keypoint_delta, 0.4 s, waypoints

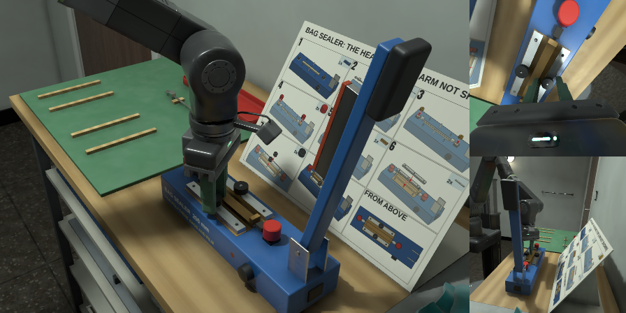R -28 492 623, 0 100 1, -34 0 -94, 34. Base. Camera 571, 0 55 83, 100 -1 0

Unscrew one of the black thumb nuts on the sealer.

R499500499533501470470501531 B500500500
